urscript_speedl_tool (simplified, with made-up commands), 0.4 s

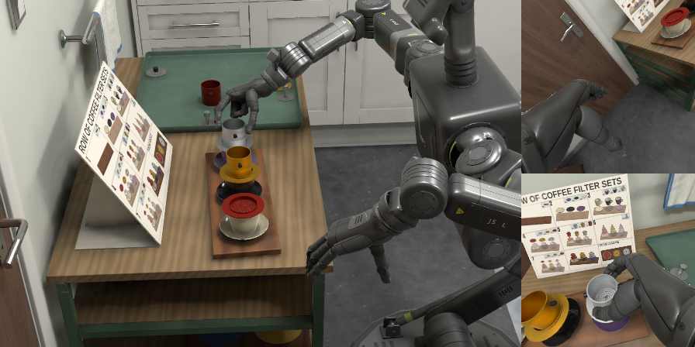R -91 968 1661, -26 71 -65, -93 0 37, 62, tips 16 5 125, 24 81 126, 6 82 125, -10 43 56, -22 41 52. L 129 857 984, 0 100 0, 97 0 -26, 96, tips 15 12 123, 21 -106 124, 4 -106 125, -13 -107 122, -28 -104 102. Base. Camera 1099, -1 56 83, 100 2 0

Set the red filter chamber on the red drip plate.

right: speedl(in_tool([-0.019, 0.060, -0.178, 0.09, -0.25, -0.10]), a=5)
right: rq_move(41)
right: set_thumb([-0.003, -0.003, 0.000])
right: set_index([-0.003, 0.012, 0.000])
right: set_middle([0.000, 0.012, 0.000])
right: set_ring([0.000, 0.000, 0.007])
right: set_little([0.000, -0.003, 0.007])
left: speedl(in_tool([0.000, 0.000, 0.000, 0.00, 0.00, 0.00]), a=5)
left: rq_move(0)
left: set_thumb([0.000, 0.000, 0.000])
left: set_index([0.000, 0.000, 0.000])
left: set_middle([0.000, 0.000, 0.000])
left: set_ring([0.000, 0.000, 0.000])
left: set_little([0.000, 0.000, 0.000])
set_base([0.000, 0.000, 0.000])
